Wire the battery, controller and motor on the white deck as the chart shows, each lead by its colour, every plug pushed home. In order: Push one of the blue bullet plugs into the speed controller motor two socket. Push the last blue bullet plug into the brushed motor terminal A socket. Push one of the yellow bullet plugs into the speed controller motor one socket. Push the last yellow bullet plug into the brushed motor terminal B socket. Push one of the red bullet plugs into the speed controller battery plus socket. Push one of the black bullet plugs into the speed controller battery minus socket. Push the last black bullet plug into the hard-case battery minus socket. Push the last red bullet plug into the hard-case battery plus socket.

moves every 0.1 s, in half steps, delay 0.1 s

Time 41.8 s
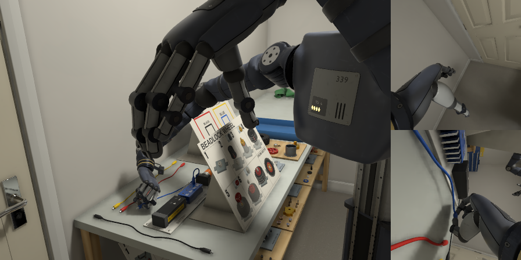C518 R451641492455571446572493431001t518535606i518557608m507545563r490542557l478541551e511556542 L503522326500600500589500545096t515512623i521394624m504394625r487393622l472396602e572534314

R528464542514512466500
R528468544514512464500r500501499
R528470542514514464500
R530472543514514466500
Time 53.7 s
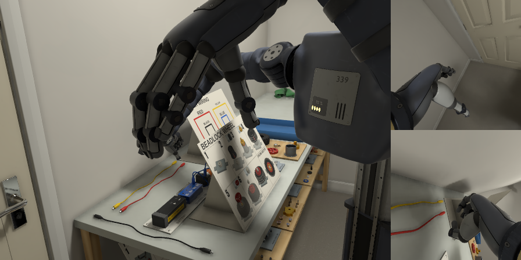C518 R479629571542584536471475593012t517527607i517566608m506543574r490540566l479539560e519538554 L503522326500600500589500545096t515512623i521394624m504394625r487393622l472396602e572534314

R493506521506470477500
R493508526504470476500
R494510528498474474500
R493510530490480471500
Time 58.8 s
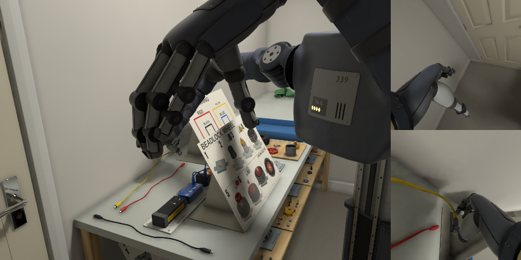C518 R478632589545577545450480584001t518535606i518557608m506545563r490542557l478542551e520538555 L503522326500600500589500545096t515512623i521394624m504394625r487393622l472396602e572534314

R506478490503530525500
R505478488503528525500
R505480488505528524500
R507480488505530524500
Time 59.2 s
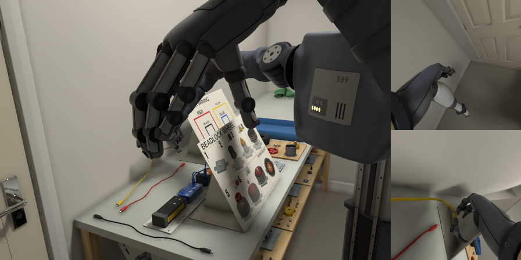C518 R479627586538585537477470593002t518535606i518557608m506545563r490542556l478542551e522535556 L503522326500600500589500545096t515512623i521394624m504394625r487393622l472396602e572534314

R507480488503530525500
R507478488503528525500
R507478488503528525500
R506480486502528526500
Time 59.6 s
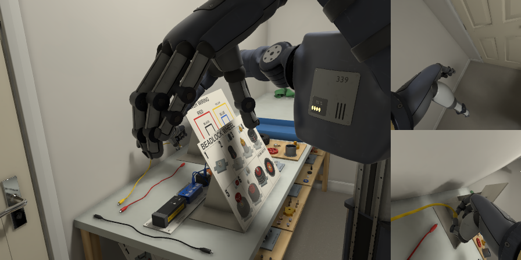C518 R480623583531589533501465594002t518535606i518557608m506545563r490542556l478542551e522533557 L503522326500600500589500545096t515512623i521394624m504394625r487393622l472396602e572534314

R506482486503530525500
R506482486503530525500
R506482486503530523500
R506482486504530522500
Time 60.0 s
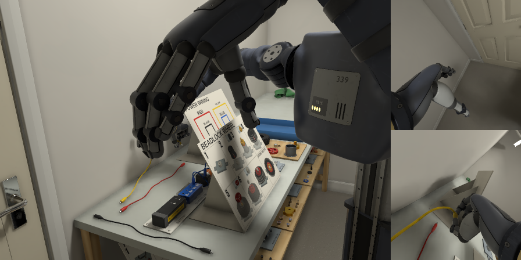C518 R481619580519593530527466590002t518535606i518557608m506545563r490542556l478542551e524531558 L503522326500600500589500545096t515512623i521394624m504394625r487393622l472396602e572534314

R508482485505530524500
R508482485505528524500
R508482485504530522500
R507482483506530521500
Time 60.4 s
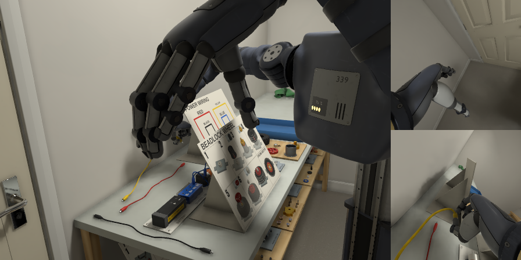C518 R482615577509595530552470580002t518535606i518557608m506545563r490542556l478542551e525529558 L503522326500600500589500545096t515512623i521394624m504394625r487393622l472396602e572534314

R507482483506530521500
R506484481506532521500
R506482481506532521500
R507482483508532521500
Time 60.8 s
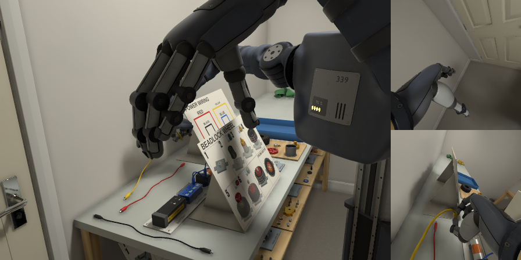C518 R483612573501594533573477564002t517535606i518557608m506545563r490542556l478542551e526528559 L503522326500600500589500545096t515512623i521394624m504394625r487393622l472396602e572534314

R509482482507532519500
R508484480507532519500
R507484479507532519500
R508482480508534516500
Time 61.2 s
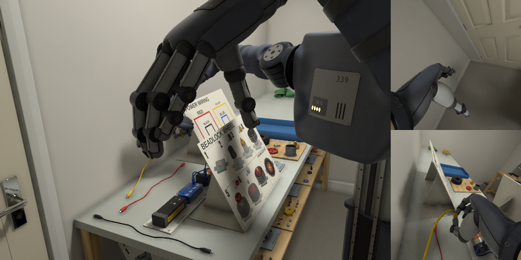C518 R485608569495592539589486544002t517535606i518557608m506545563r490542556l478542551e527527559 L503522326500600500589500545096t515512623i521394624m504394625r487393622l472396602e572534314

R508482480508534516500
R508484480508534516500
R510484479510534515500
R510484479509534513500
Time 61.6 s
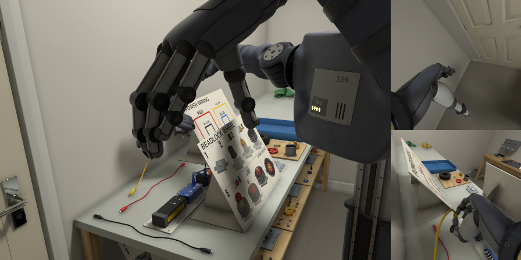C518 R486604565494589546598496519002t517535606i518557608m506545563r490542556l478542551e527526559 L503522326500600500589500545096t515512623i521394624m504394625r487393622l472396602e572534314

R507484479509534513500
R507482479508536512500
R508484476508536512500
R508484476510536511500
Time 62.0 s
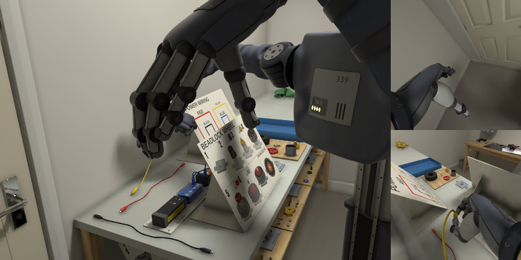C518 R488600560500584554599506490002t517535606i518557608m506545563r490542556l478542551e527526559 L503522326500600500589500545096t515512623i521394624m504394625r487393622l472396602e572534314

R508484476509536509500
R508484476508536507500
R507484474509538505500
R508484471509538505500
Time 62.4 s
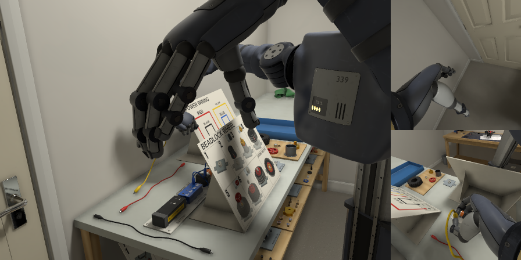C518 R490597556508581558594514468002t517535606i518557608m506545563r490542556l478542551e527526559 L503522326500600500589500545096t515512623i521394624m504394625r487393622l472396602e572534314

R508486471508538503500
R509488469507538501500
R508490467506538499500
R506492463505536497500
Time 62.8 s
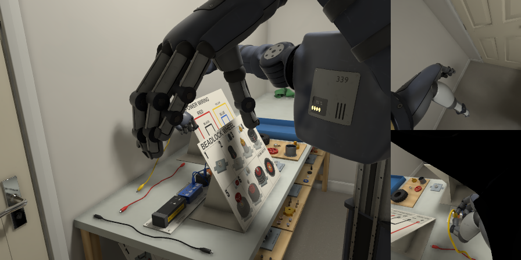C518 R493594549523578559581518444002t517535606i518557608m506545563r490542556l478542551e526527559 L503522326500600500589500545096t515512623i521394624m504394625r487393622l472396602e572534314

R507496461504536496500
R506504454504538494500
R505514451500538491500
R503526447495536489500
